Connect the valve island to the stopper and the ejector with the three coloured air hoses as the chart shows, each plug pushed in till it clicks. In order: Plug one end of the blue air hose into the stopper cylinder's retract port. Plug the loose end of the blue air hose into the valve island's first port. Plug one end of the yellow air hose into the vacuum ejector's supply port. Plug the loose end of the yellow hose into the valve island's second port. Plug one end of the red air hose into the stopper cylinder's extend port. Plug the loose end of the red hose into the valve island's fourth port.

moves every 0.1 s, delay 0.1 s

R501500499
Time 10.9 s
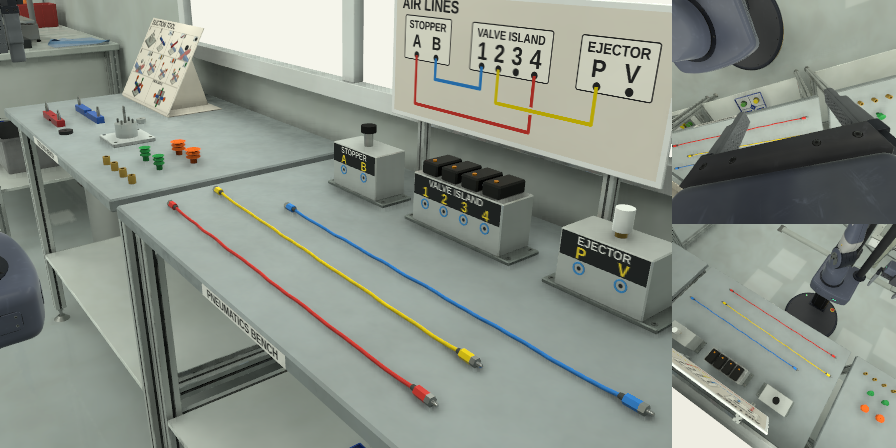C523 R366541529500600500440500580110e364471446

B502496500
B506486500
B512472500
R503499498 B518461500
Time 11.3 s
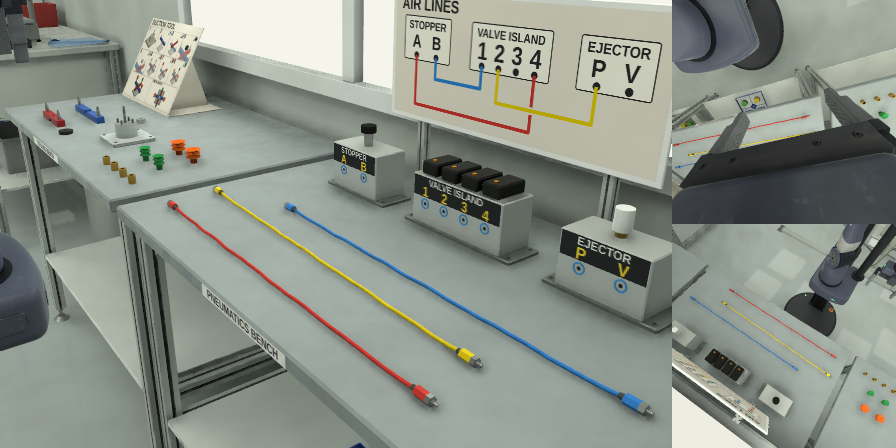C523 R369541527501600500440500580110e367471444

B522452500
B523449500
B522450500
B520456500
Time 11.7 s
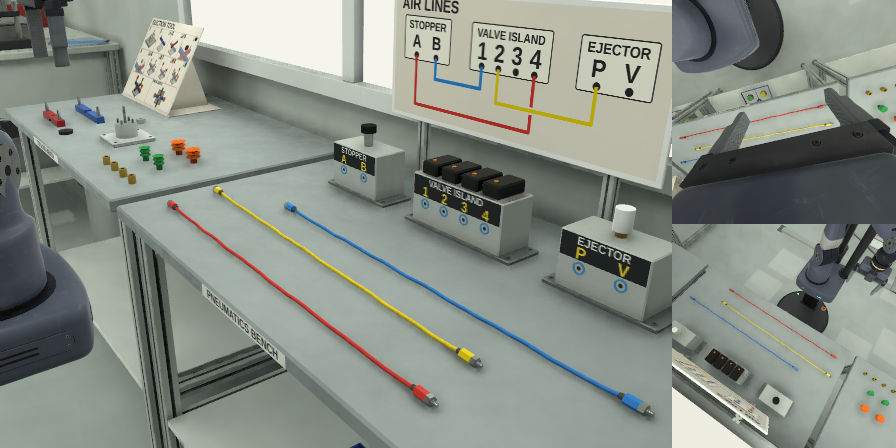C523 R391541516500600500440500580110e386471433

B516465500
B510476499
B505489499
hold
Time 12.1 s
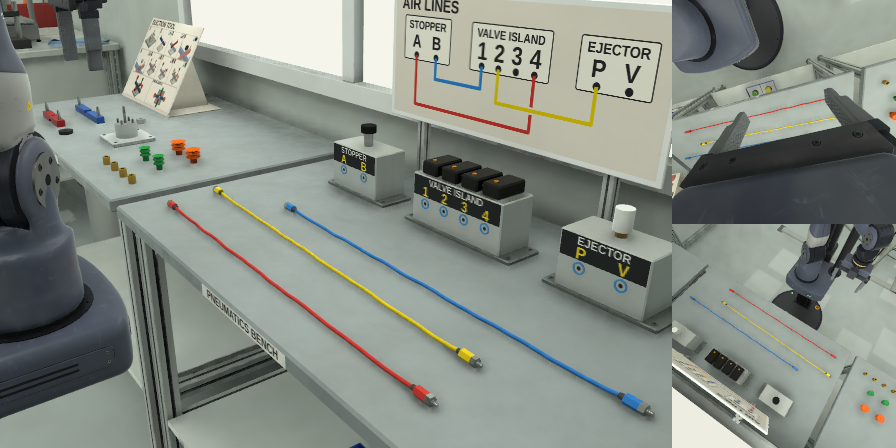C523 R404541508500600500440500580110e401471425

hold
hold
hold
hold
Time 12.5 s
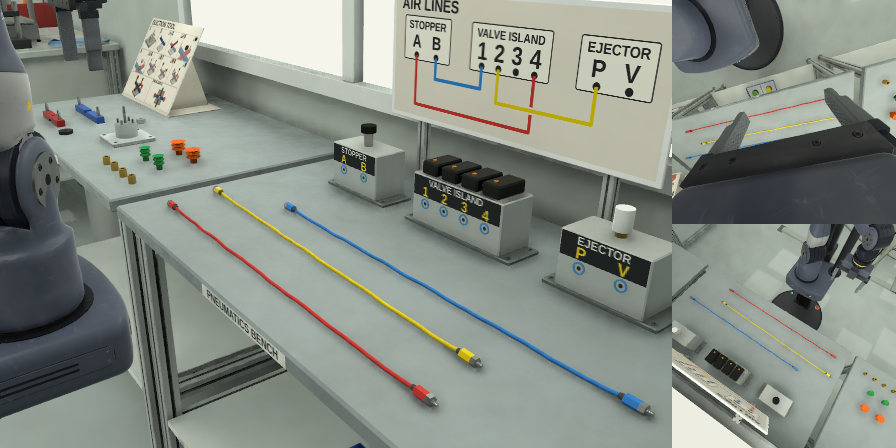C523 R403541509500600500440500580110e402471425

hold
R509505507501495499492
R518511515502489497485
R526517521504486496500
R532522525505484496491
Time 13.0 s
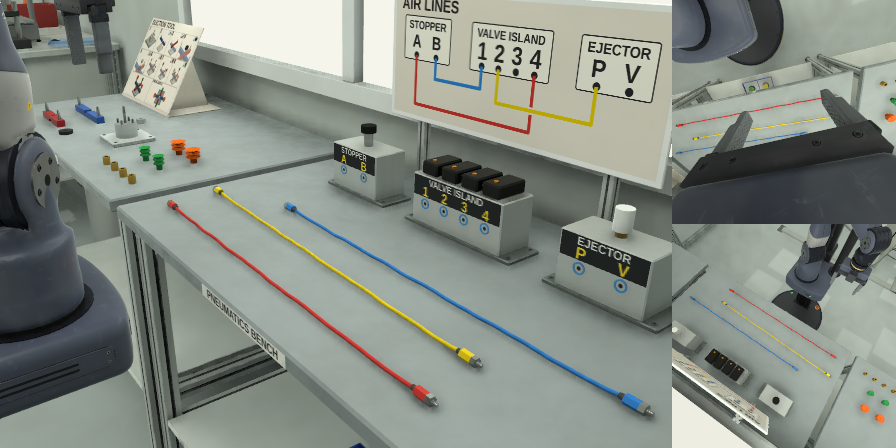C523 R407543512502600502434500575096e401470428

R536524527505482496500
R536525529505482496493
R535525529505483496500
R536526529506483496492
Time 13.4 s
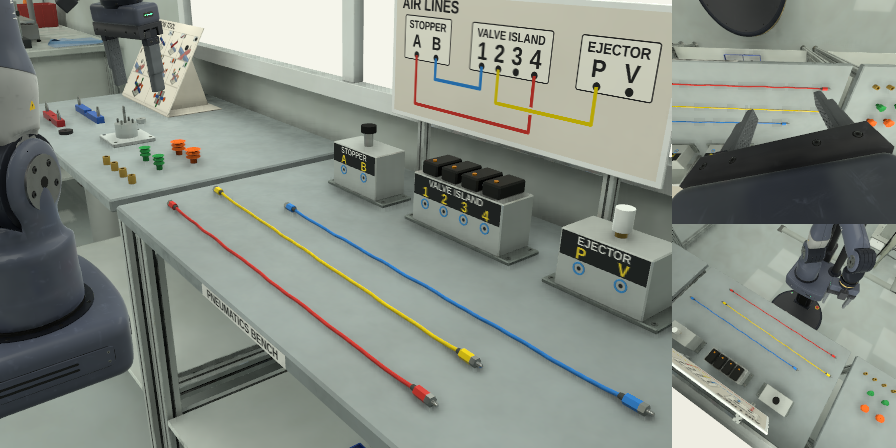C523 R421554524506599510417499556080e403470439

R535525528506483497500
R535526527506482498492
R535527527507482498500
R534527527507483498493
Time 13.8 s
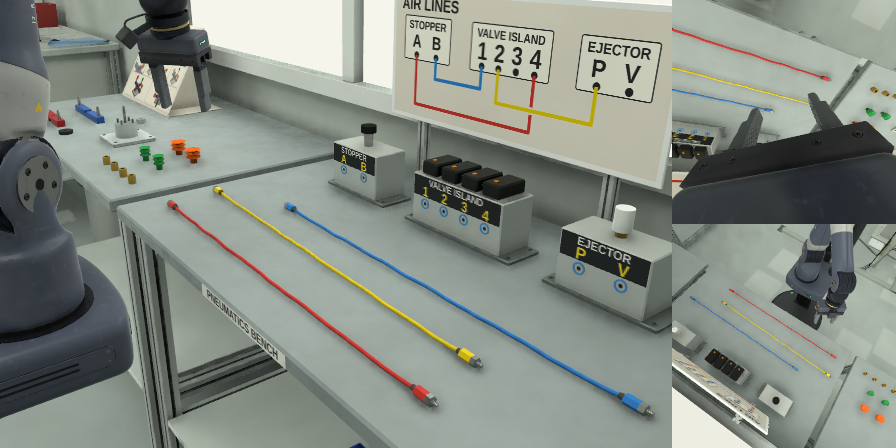C523 R437566537506598519405499531064e409473453

R534528528507483498500
R533529528507483499492
R534530527507482499500
R532530526507483499492
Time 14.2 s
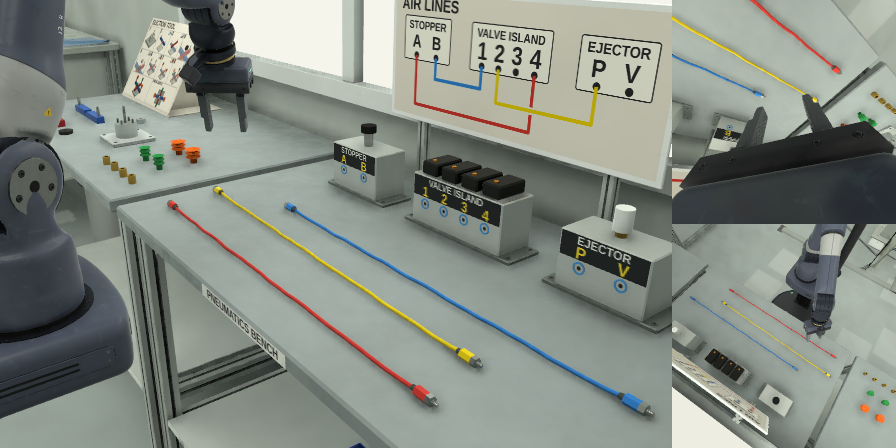C523 R451579550501596529400499505049e419479468

R531532526507483500500
R531533525506483501493
R530536524506483501500
R527538522507482502500
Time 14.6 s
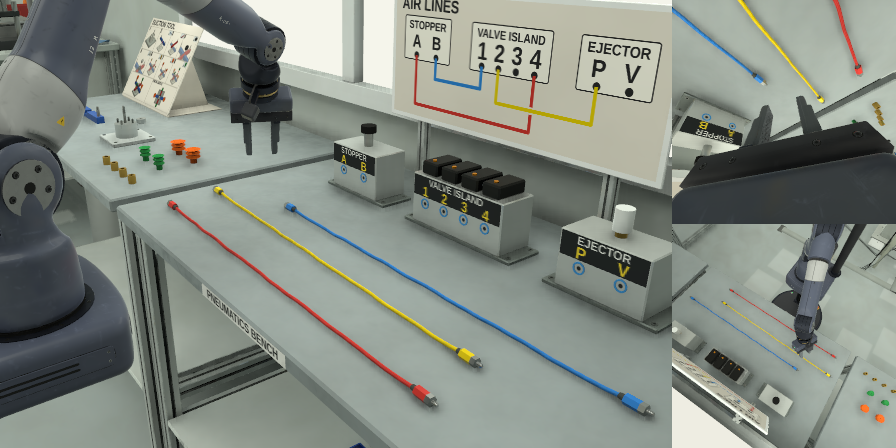C523 R465593561491593537402499479034e433490482

R521537517507482502500
R515533511506483502500
R508527506505485502500
R503519503505489502500
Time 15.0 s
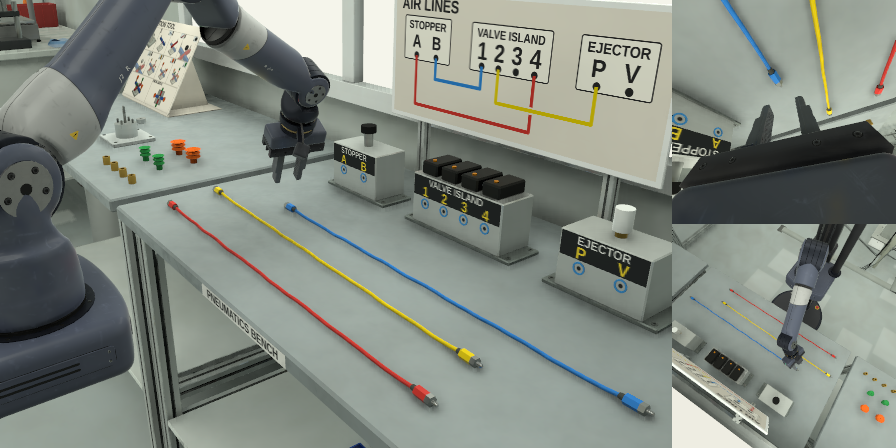C523 R475610569478589541412499453034e446507492

R501509501503494501500
R500502499
hold
hold
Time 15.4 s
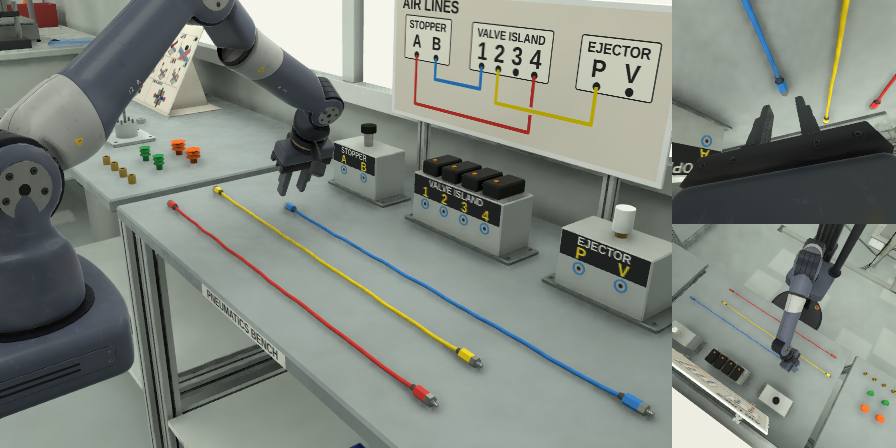C523 R476615570472587541417500444034e450513494

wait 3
R499498498
hold
hold
R500499499
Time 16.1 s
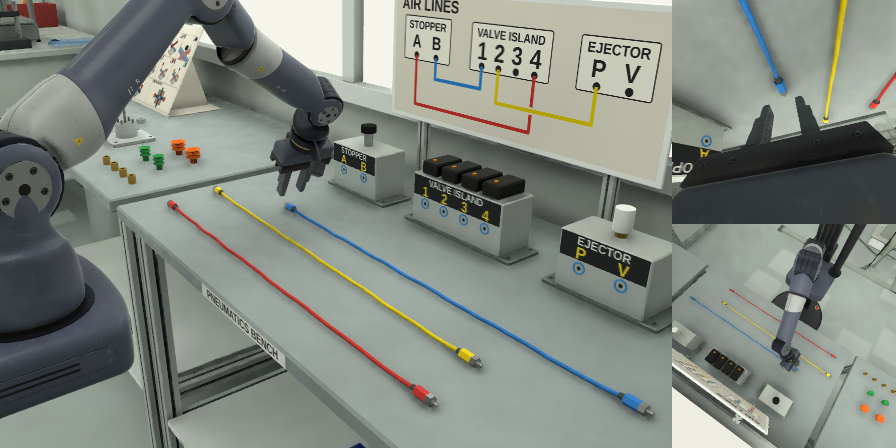C523 R476615570472587541417500444034e450512494

hold
R500503499500499500491
R499510498
R499516498
R499517498
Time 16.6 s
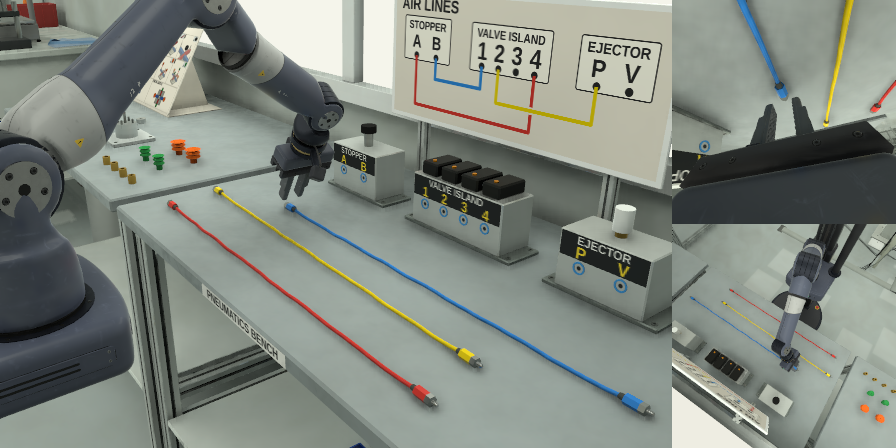C523 R476618570471587541418499443025e451514494

R500515498
R500510498
R499504498
R499501499
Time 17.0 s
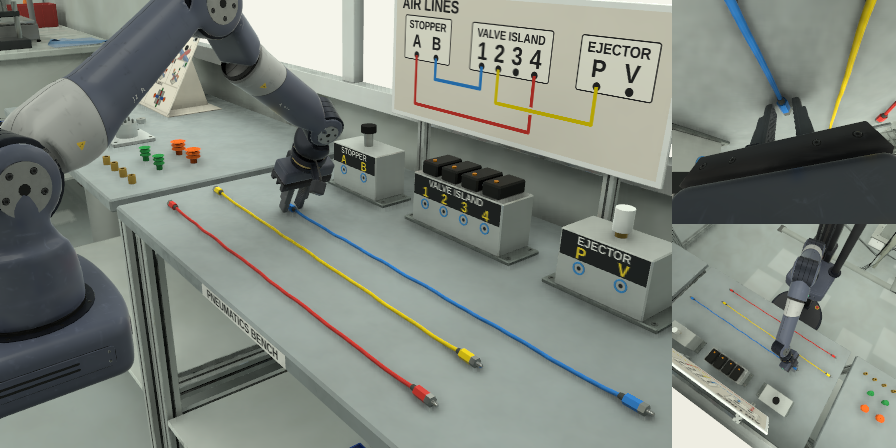C523 R476624570471587541418500443025e452517496

hold
hold
R500499499500499500475
hold
hold
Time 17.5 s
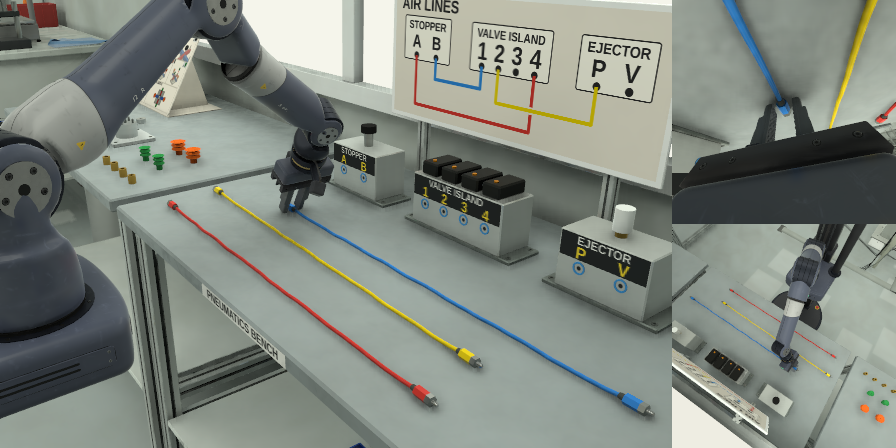C523 R476624570471587541418500443024e452518496

hold
hold
hold
R500495499501502500500
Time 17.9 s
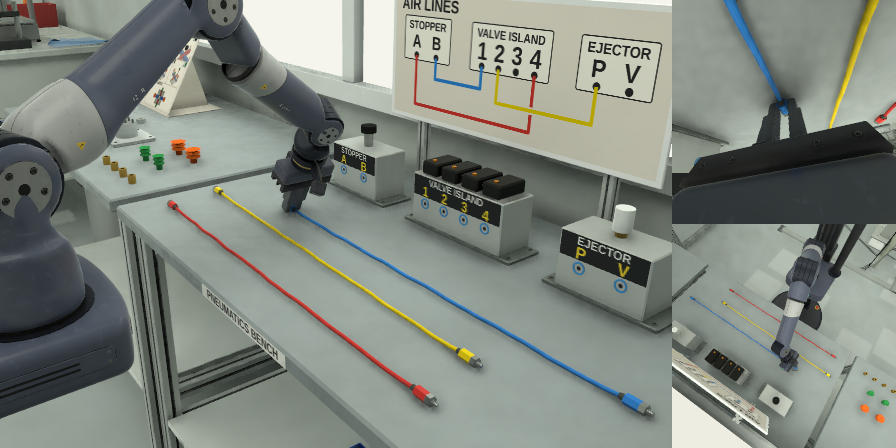C523 R476624570471587541418500443014e452518496

R501486499501505500500
R506478501500510500500
R512473503500515500500
R511478502500513500500
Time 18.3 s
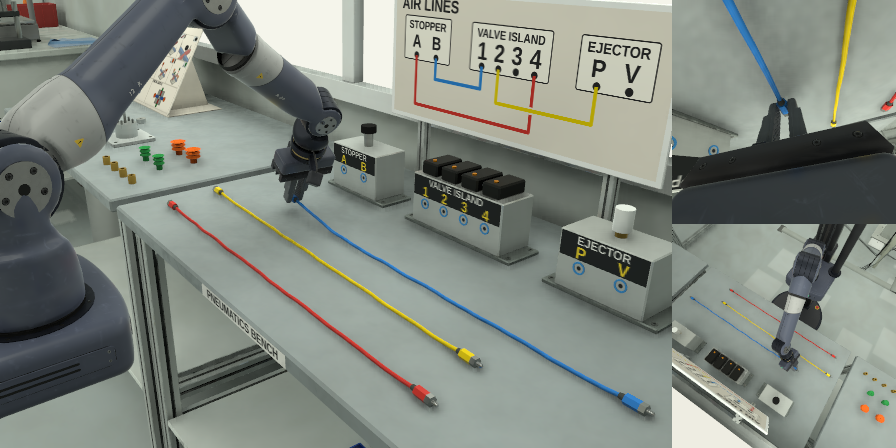C523 R477618570476586544412500452014e451514494

R506489500500506500500
hold
hold
hold
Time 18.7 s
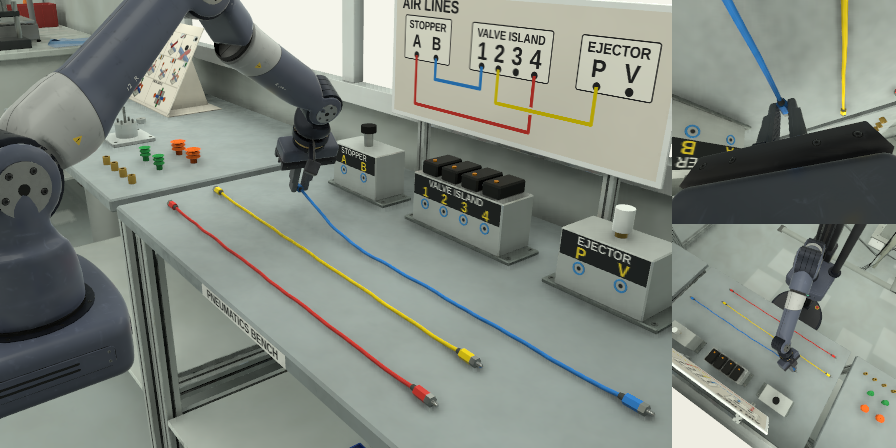C523 R480614571479586546408499460014e450510493

R504496500500506500500
R509493501500512500500
R510492500500515500500
R511492500500517500500
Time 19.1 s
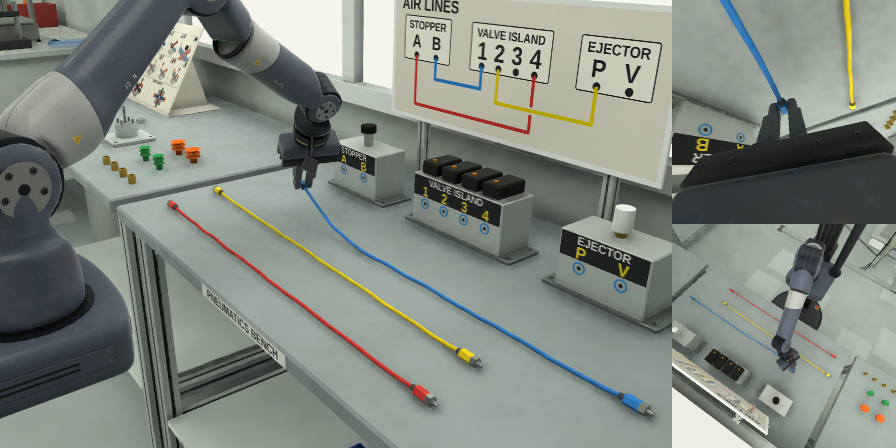C523 R483612572485586548404499471014e449509492

R511493500500518499500
R512494500500519499500
R512495500500519500500
R513496500500519500500
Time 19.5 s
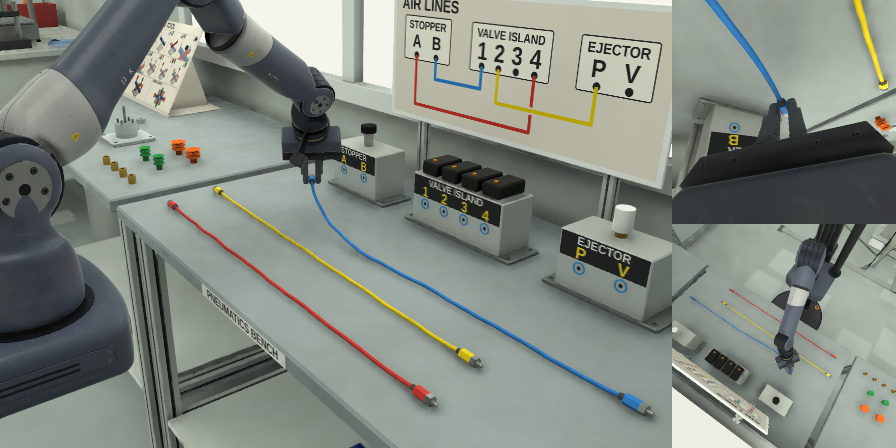C523 R488610572499587550400500499014e447506491

R513498500500519500500
R513499501500519500500
R513500502500519499500
R512501503500519499500
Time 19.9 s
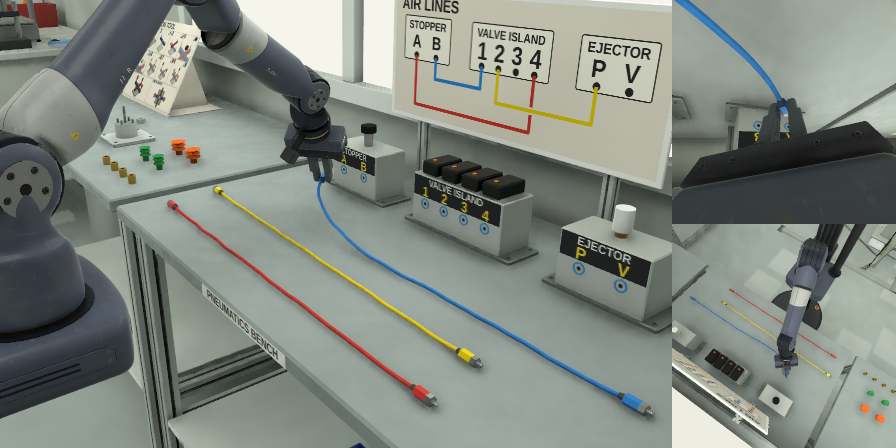C523 R494609573513587548404499528014e446506491

R511502503500519500500
R511502503500519500500
R511503504500519500500
R510503504500519500500
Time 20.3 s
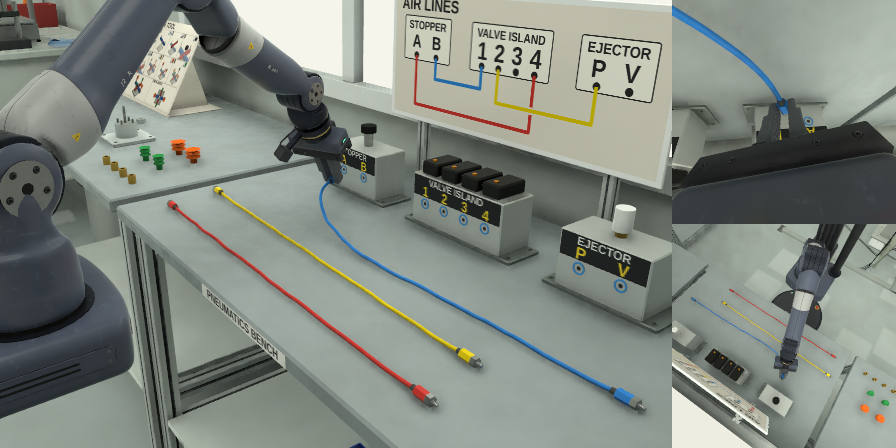C523 R499611575527587542416500554014e445508494

R511503505500519500500
R510504505501518500500
R508503504501516500500
R507502503500514500500
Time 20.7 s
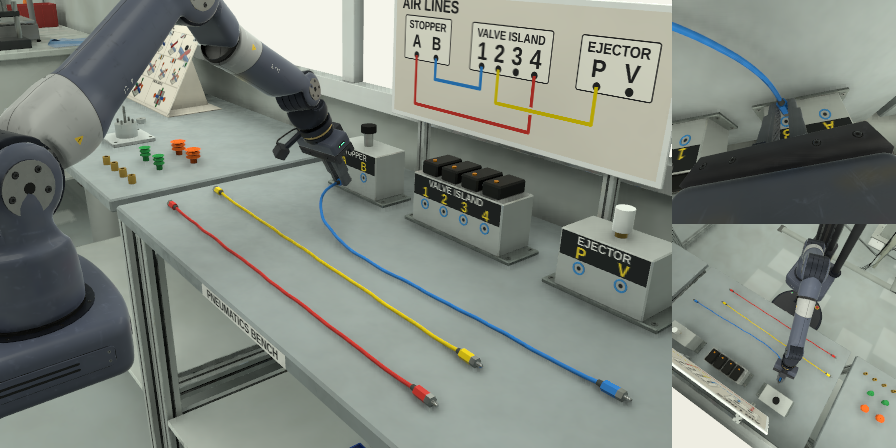C523 R503613578537587533434500575014e444513499

R504500501500508500500
hold
hold
hold
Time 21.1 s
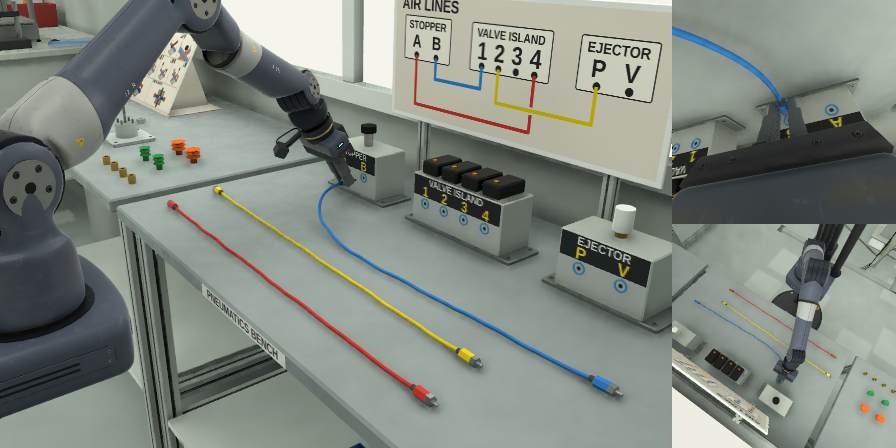C523 R505613578540587530441500581014e444516501

hold
R500499499
hold
R503499501
R508499503500501500500
R510499504
R509499504
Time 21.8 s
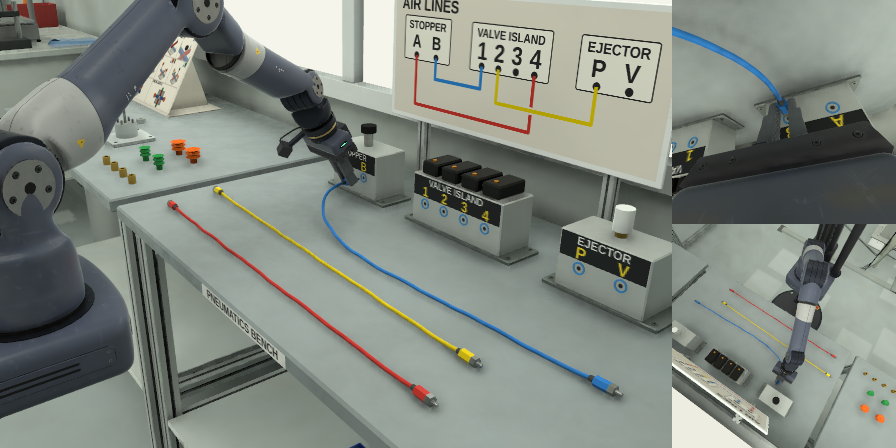C523 R507613580540587529442500581014e445518502

R508498504
R507499504
R507499504
R508499505
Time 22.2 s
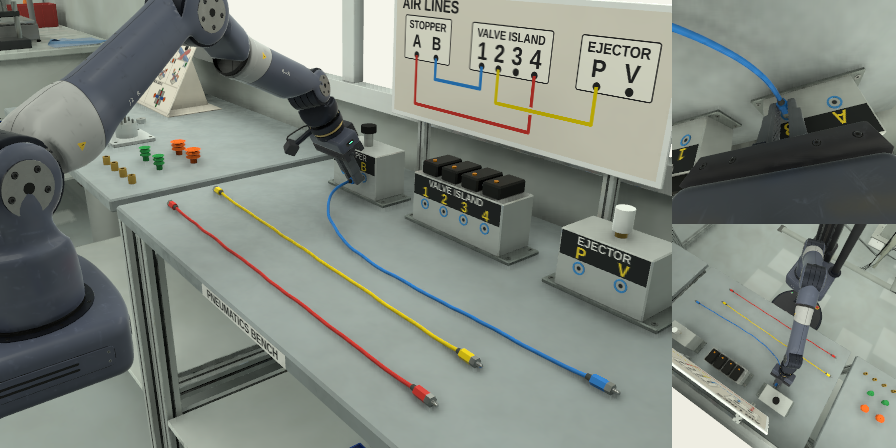C523 R510613582540587528442500581014e446521503

R508499505
R507499504
R504499502
R500499499
